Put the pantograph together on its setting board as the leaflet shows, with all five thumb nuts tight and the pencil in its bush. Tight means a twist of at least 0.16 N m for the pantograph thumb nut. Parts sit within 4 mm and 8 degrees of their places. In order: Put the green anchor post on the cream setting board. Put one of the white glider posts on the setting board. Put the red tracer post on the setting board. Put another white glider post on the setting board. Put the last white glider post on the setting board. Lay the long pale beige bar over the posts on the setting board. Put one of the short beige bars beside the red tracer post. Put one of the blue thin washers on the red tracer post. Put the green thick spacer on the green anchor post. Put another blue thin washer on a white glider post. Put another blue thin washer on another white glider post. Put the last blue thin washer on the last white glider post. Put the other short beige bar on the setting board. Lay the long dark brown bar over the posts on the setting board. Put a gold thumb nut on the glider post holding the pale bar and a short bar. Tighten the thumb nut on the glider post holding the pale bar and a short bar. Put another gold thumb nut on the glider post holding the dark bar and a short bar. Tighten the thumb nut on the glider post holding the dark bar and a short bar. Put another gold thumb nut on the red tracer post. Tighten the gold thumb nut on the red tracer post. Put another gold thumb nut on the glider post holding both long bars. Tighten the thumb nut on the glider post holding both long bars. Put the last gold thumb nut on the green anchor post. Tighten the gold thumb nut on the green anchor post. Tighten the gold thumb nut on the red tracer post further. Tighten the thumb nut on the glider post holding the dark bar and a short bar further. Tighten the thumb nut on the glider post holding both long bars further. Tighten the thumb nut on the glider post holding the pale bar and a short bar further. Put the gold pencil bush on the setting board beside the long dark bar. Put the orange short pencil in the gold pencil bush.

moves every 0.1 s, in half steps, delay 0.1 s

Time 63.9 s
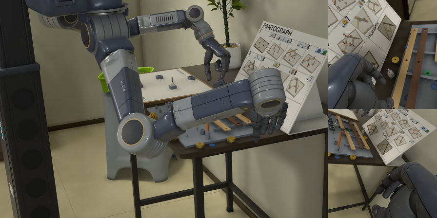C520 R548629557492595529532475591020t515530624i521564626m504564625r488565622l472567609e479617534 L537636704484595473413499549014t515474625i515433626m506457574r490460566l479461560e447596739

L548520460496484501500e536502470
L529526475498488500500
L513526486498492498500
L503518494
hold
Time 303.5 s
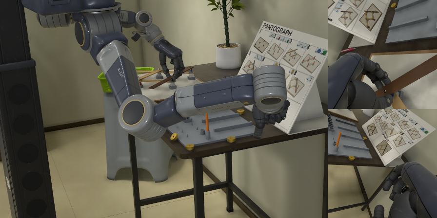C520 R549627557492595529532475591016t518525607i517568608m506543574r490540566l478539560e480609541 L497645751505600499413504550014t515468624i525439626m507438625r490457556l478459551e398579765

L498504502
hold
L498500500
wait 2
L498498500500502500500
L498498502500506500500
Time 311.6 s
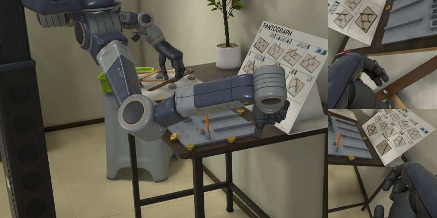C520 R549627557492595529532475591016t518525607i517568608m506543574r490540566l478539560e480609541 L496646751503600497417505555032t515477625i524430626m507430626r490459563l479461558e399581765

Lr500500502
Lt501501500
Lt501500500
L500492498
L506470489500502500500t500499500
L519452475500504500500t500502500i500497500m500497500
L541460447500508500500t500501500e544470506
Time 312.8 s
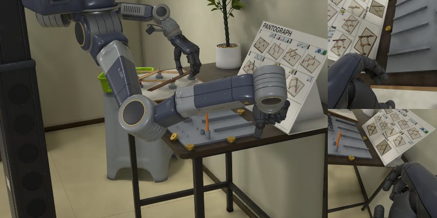C520 R549627557492595529532475591016t518525607i517568608m506543574r490540566l478539560e480609541 L510638734501600497422503562036t515479624i524428626m507427626r490460566l479461559e418575765

L564500416502510500500e589494472
L563498414500510500500e586498465
L563498412500512498500e587500457
L565498413500512498500
L565498413502512500500
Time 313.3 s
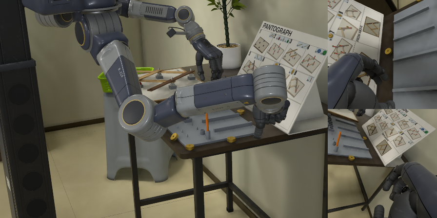C520 R549627557492595529532475591016t518525607i517568608m506543574r490540566l478539560e480609541 L530638708500600498430502571036t515479624i524428626m507427626r490460566l479461559e442574756

L563500414502512500500e582508432
L563502416500512500500e579506423
L557508423500510498500e572510422
L544516439500508498500e551516432
L530522459500506498500e537516446
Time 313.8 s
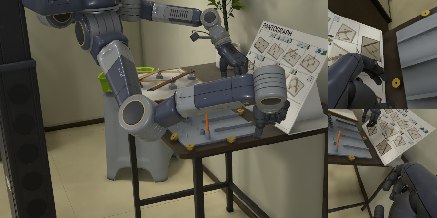C520 R549627557492595529532475591016t518525607i517568608m506543574r490540566l478539560e480609541 L546638687499600499438500578036t515479624i524428626m507427626r490460566l479461559e464576737

L516526479500504498500
L506522491
L500512498
hold
hold
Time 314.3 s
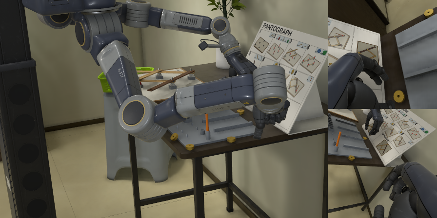C520 R549627557492595529532475591016t518525607i517568608m506543574r490540566l478539560e480609541 L553644679499600499441500581036t515479624i524428626m507427626r490460566l479461559e469579729

L496498499500502500500
hold
L498498500500500500500t500501500i500499500
L498498502t499505501i499493501m499505497
Lt500516502i497482502m498521483
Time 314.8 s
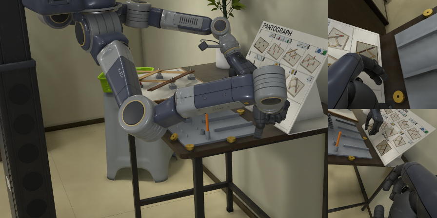C520 R549627557492595529532475591016t518525607i517568608m506543574r490540566l478539560e480609541 L553645678499600499442500581036t515479624i524427626m507427626r490460566l479461559e469580729

Lt500524501i495474500m499526466
Lt501525498i495477497m500521459
Lt500519497i494484496m501509467
Lm501503486
Lm501502493
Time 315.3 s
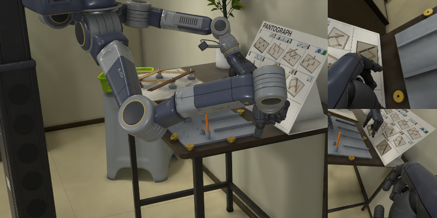C520 R549627557492595529532475591016t518525607i517568608m506543574r490540566l478539560e480609541 L553645679499600499441500581065t515507624i518400626m506456582r490460566l479461559e469580729

Lm500500497
hold
Lt500491501i500506501
Lt500484501i500512501
Lt500485501i500512501
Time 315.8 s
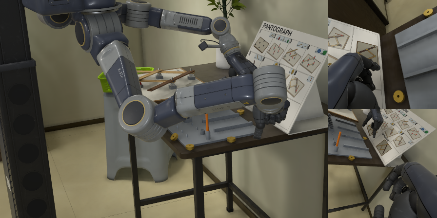C520 R549627557492595529532475591016t518525607i517568608m506543574r490540566l478539560e480609541 L553645679499600499441500581068t515510623i515397625m506456575r490460566l479461559e469580729

Lt500487500i500508499
Lt500486500i500509499
Lt500485500i500511500
Lt500488500i500512500
Lt500497500i500512500
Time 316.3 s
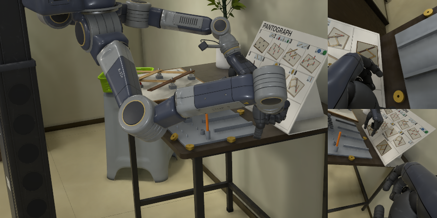C520 R549627557492595529532475591016t518525607i517568608m506543574r490540566l478539560e480609541 L553645679499600499441500581039t515489624i515413625m506456575r490460566l479461559e469580729

Lt500499500i500505500
Lt500499500i500505500
Lt500498500
Lt500497499i500506499m500500499
Lt501500500i499501500
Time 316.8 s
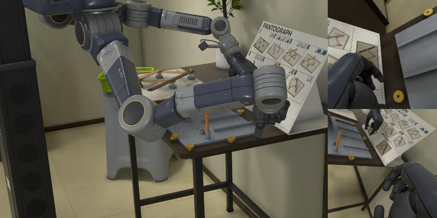C520 R549627557492595529532475591016t518525607i517568608m506543574r490540566l478539560e480609541 L553645679499600499441500581024t515480624i515427625m506456575r490460566l479461559e469580729

Lt500496499i500505499
Lt500500501i500499500
Li500499500m500500501
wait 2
L496516501
L493536503
L493542503
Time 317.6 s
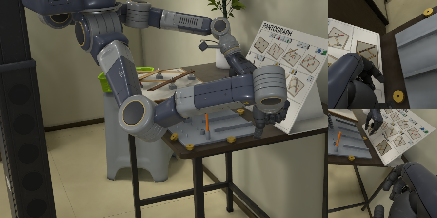C520 R549627557492595529532475591016t518525607i517568608m506543574r490540566l478539560e480609541 L553645679499600499441500581022t515479625i515427625m506456574r490460566l479461559e469580729

L496536501
L496528501
L496522501
L498516500
L498510500
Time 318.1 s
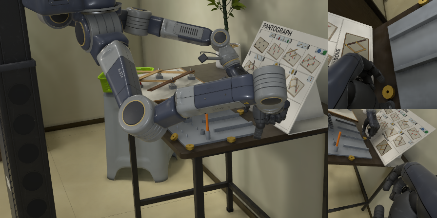C520 R549627557492595529532475591016t518525607i517568608m506543574r490540566l478539560e480609541 L552655679499600499442500581022t515479625i515427625m506456575r490460566l479461559e468586727

L496506499
hold
L496500501
L498500502
Lt500494499i500504500
hold
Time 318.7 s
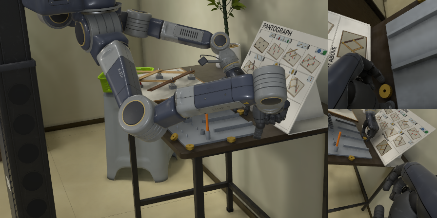C520 R549627557492595529532475591016t518525607i517568608m506543574r490540566l478539560e480609541 L552658679499600499441500581022t515479625i515427625m506456575r490460566l479461559e468587726

Lt500494500i500504500
Lt500496500i500504500
Lt500497500i500504500
Lt500496500i500504500
Lt500496500i500505500
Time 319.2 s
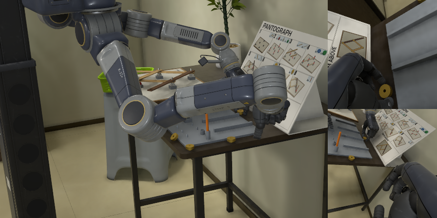C520 R549627557492595529532475591016t518525607i517568608m506543574r490540566l478539560e480609541 L552657679499600499441500581013t515472624i515432625m506456575r490460566l479461559e468587726

Lt500496500i500505500
Lt500498499i500503499
Lt501493498i501508498m500500498r500500499l500500499
Lt501487496i502513496m500500497r500500497l500500497
Lt501486496i502513496l501500497
Lt501486496i502514496m500500497r500500497
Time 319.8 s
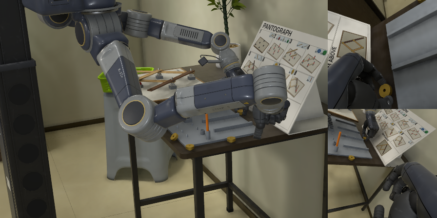C520 R549627557492595529532475591016t518525607i517568608m506543574r490540566l478539560e480609541 L552657679499600499441500581009t515470624i516435625m506456573r491460565l479461558e468587726

Lm500500497r499500497l501499498
Lm500500497l500500498
L496498501m500500497r500500497l500500498
Lm500500497r500499497l500500498
hold
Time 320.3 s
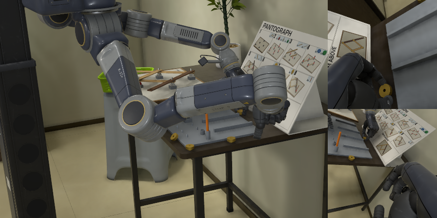C520 R549627557492595529532475591016t518525607i517568608m506543574r490540566l478539560e480609541 L552658679499600499441500581009t515470624i516435625m506456569r490460560l479460555e468587726

Lm500500497r500499497l500499498
hold
L498494502m500500497r500499498l500499498
L496478501
L496456501e500472512
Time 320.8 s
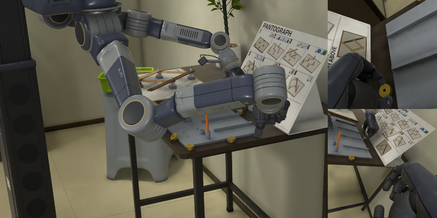C520 R549627557492595529532475591016t518525607i517568608m506543574r490540566l478539560e480609541 L552657679499600499442500581009t515470624i516435625m506456564r490458556l478459552e468587727

L495430507500496500500m500499499r499499499l500499499e496454524
L488416518500490500500e489446537
L472426544500488500500
L455446569500488500500
L445472585500486500500e435480573
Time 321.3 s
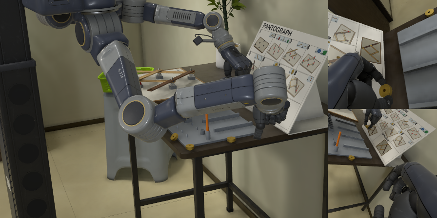C520 R549628557492595529532475591016t518525607i517568608m506543574r490540566l478539560e480609541 L548639686500600500436500577009t515470624i516435625m506455563r490457555l478458550e465576736

L443488589500486500500e433488567
L441498589498488502500e432492559
L441500589498488502500
L441498589500488500500
L441498589500488500500e429496540
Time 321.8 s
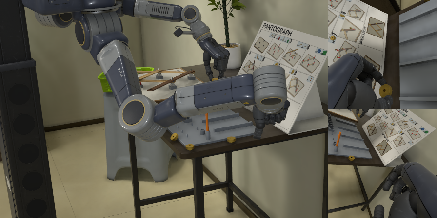C520 R549627557492595529532475591016t518525607i517568608m506543574r490540566l478539560e480609541 L534637707500600499428500569009t515470624i516435625m506455563r490457555l478458550e445573754

L443498589500488502500
L443498589500486502500
L443496589500486500500e429504523
L443496589500488500500e427498519
L441498589500488500500e432504514
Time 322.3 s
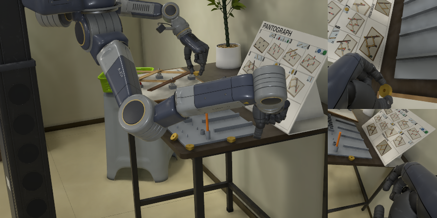C520 R549627557492595529532475591016t518525607i517568608m506543574r490540566l478539560e480609541 L518636734500600499419501559009t515470624i516435625m506455563r490457555l478458550e424573764

L440500591502488500500e433504510
L442500591500488500500e442506505
L443502589500486502500e449508503
L442502591500486502500e451504501
L442500591500488500500e455502500
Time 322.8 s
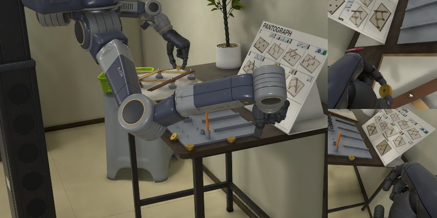C520 R549627557492595529532475591016t518525607i517568608m506543574r490540566l478539560e480609541 L502637758500600499412500548009t515470624i516435625m506455563r490457555l478458550e406574766

L444496591500488500500
L445496589500488500500t502486496
L446502583502488500500e476504498
L453504575502488500500e480502496
L463508556500492500500e492506499
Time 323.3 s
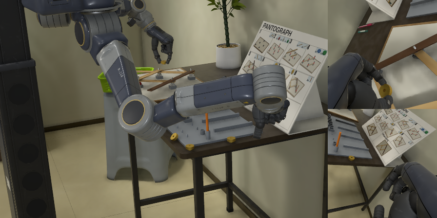C520 R549627557492595529532475591016t518525607i517568608m506543574r490540566l478539560e480609541 L488637782500600499407500538009t515470624i516435625m506455563r490457555l478458550e396576765

L475510538500494500500
L484514519
L493516507
hold
hold
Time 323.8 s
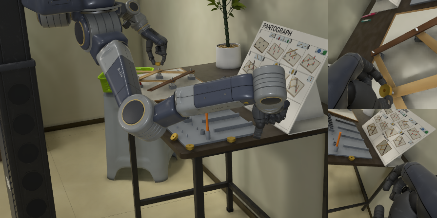C520 R549627557492595529532475591016t518525607i517568608m506543574r490540566l478539560e480609541 L483640790500600499406500534009t515470624i516435625m506455563r490457555l478458550e394578765

L498500498
hold
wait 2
L500498500
L500498498
hold
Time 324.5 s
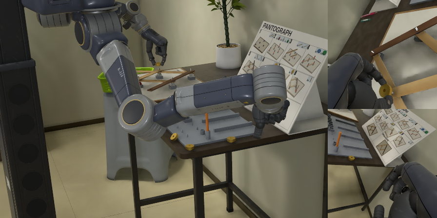C520 R549627557492595529532475591016t518525607i517568608m506543574r490540566l478539560e480609541 L483641790500600499406500534009t515470624i516435625m506455563r490457555l478458550e394578765

hold
hold
L498502500
L498506500
L498508500
L498506500
